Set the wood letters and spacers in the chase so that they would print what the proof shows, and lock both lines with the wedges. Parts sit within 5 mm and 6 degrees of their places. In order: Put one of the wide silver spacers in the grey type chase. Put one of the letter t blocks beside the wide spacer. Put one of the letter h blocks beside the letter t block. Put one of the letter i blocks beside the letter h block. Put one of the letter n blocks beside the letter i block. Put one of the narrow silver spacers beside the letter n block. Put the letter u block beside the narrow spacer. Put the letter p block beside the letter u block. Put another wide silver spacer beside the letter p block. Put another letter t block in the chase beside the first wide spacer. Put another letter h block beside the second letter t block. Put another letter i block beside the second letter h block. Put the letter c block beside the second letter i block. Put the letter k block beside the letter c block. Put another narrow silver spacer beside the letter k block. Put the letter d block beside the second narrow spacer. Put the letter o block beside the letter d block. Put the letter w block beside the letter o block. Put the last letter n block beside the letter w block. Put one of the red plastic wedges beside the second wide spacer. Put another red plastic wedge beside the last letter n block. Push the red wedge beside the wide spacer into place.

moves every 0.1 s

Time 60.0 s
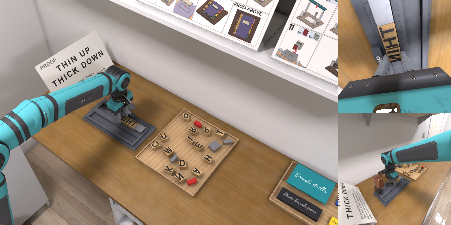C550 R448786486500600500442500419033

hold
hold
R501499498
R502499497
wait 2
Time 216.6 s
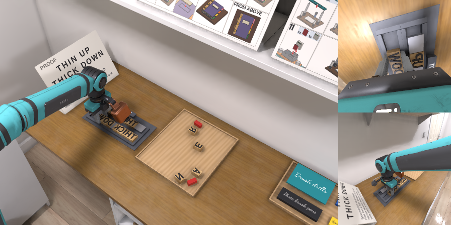C550 R426786485500600500558500581033

hold
hold
R500499499500500500514
R500499499500500500506
hold
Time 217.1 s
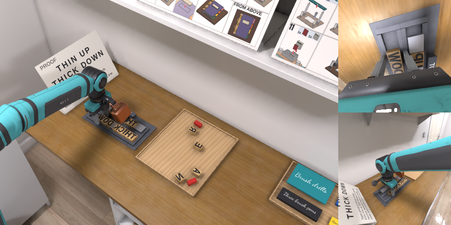C550 R426786485500600500558500581046

R499499499500500500495
hold
hold
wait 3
R500493499500500500503
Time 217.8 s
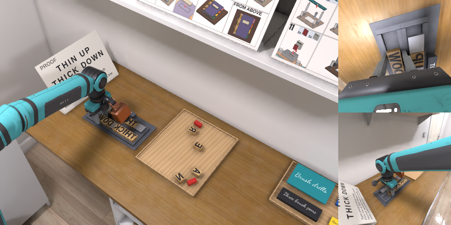C550 R426786485500600500558500581041

R501486498
R505479494500499500497
R510476489500496500500
R520478480500493500500
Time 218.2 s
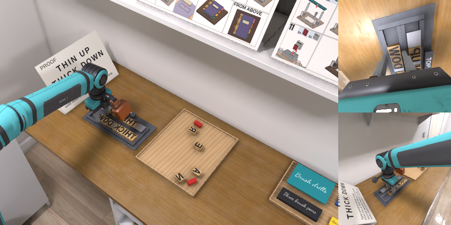C550 R428780483500600500556500583040

R529484472500489500503
R535490467500487499500
R536494466500486499500
R537495465500485500500
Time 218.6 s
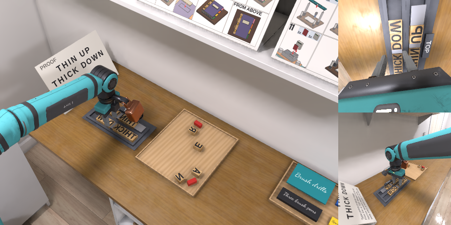C550 R440775472500600500543500590043

R537497465500483500500
R537498465500482499500
R535498467500481499500
R533498468500481499500
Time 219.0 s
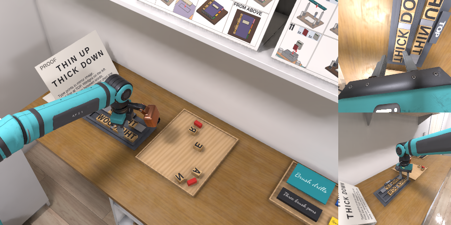C550 R455775460500600500520500598043

R532499469500481499500
R531499470500481499500
R531498471499481500500
R530498471499481500500
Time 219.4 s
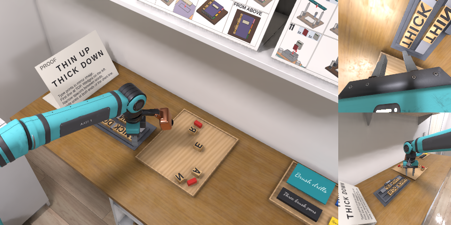C550 R467775449500600500495500600043

R530498470500481499500
R531498468500481499500
R533498468500481499500
R535499468500482500500
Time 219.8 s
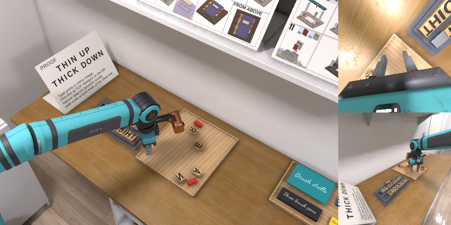C550 R480774437500600500469500595043

R536498467500483500500
R536498466500484499500
R536499466499486499500
R535503467499488499500
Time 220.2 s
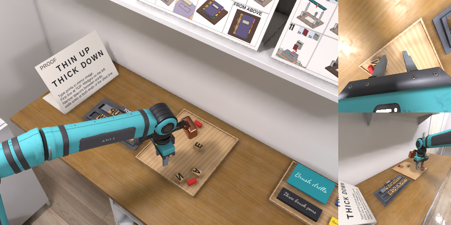C550 R494774425500600500450500586043

R535505468500489500500
R530508471500491500500
R523511477500493499500
R513513486499496499500
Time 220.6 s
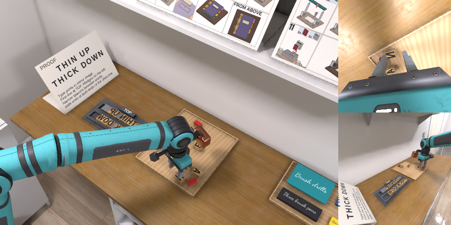C550 R507778414500600500439499579043

R504514494
R500515499
R499513500
R499511500
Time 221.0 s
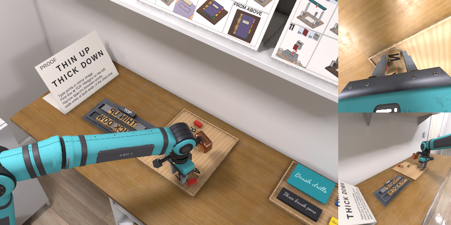C550 R508784413500600500438500579043

R499507500
R499503500
hold
R499499499
hold
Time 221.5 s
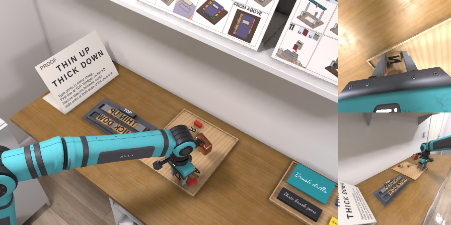C550 R508786413500600500438500579043

hold
R499498500500500500495
hold
hold
R499499500500500500495
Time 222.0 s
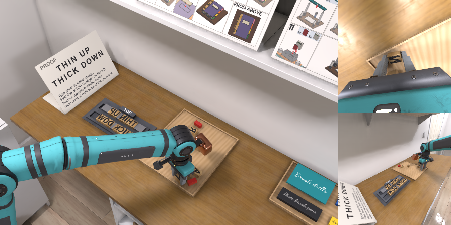C550 R508786413500600500438500579038

hold
R499499500500500500495
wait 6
R498499500
hold
hold
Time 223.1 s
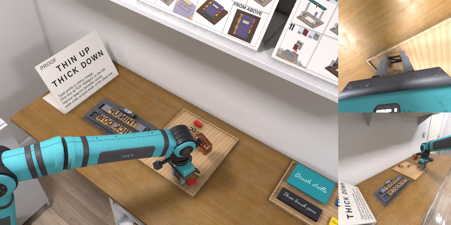C550 R508786413500600500438500579033

R498492500
R498484500
R495476503501501499500
R490474507501503499500
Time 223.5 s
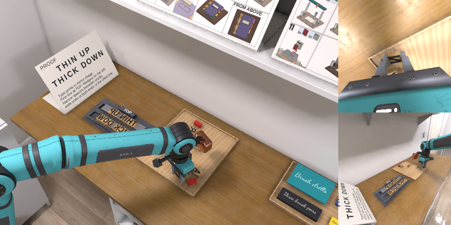C550 R508782413500600500438500579033

R478477518500507500500
R468483528500510500500
R461488535500512500500
R459491536500513500500
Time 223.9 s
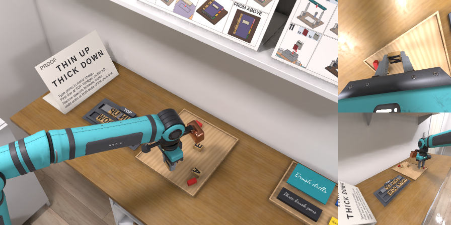C550 R497775422501600500448500585033

R459494536500515501500
R459496536501516501500
R459499537501518500500
R458500537500519500500
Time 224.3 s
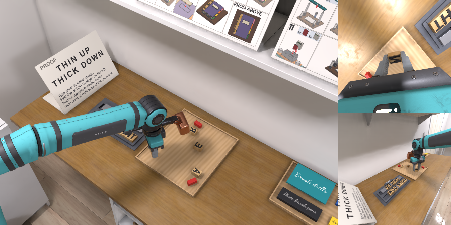C550 R482774436500600500467500594033

R459499536500520500500
R461499534500520500500
R462499532501520500500
R462499531501520500500
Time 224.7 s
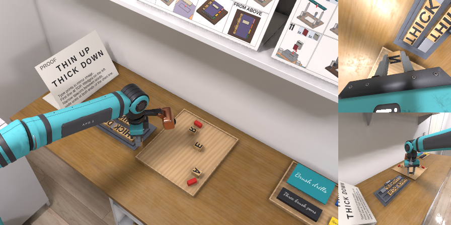C550 R467774449501600499494501600033

R461498532501520501500
R460498533500520501500
R459498534500520501500
R458499535500520500500
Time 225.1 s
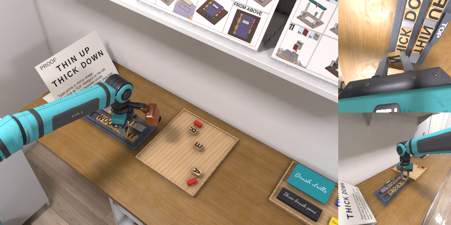C550 R452774461500600499520501598033

R458499535501518500500
R459500535501516500500
R460500534501514501500
R460501535500513501500
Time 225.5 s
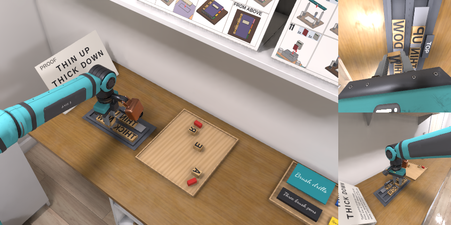C550 R436774475501600500542500591033

R461504535500512501500
R463507534500511500500
R469512529501508500500
R476515522501506501500
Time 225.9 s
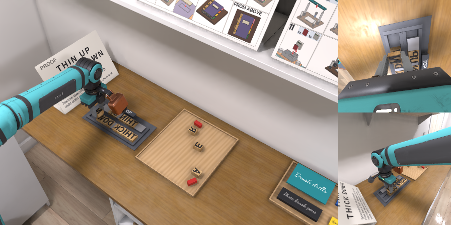C550 R422777487501600499555500584033

R486516512
R494514504
R498509500500500500500
R500505499
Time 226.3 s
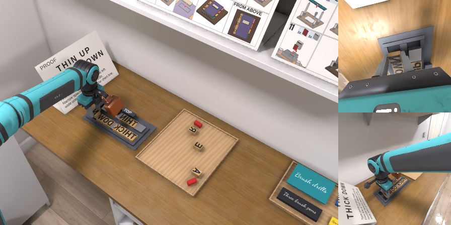C550 R418783490500600500557500582033

R500502499
hold
hold
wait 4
R501498499
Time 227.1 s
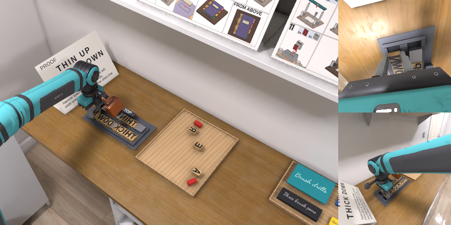C550 R418783490500600500557500582033

hold
hold
hold
R500500499
R501501498
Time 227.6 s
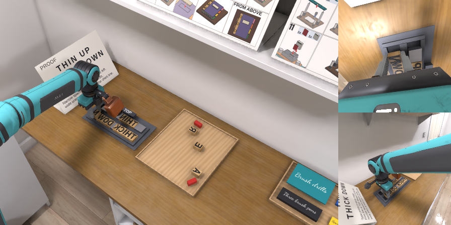C550 R419784490500600500557500582033

R501502498
R500502499
R500503499
R500504499
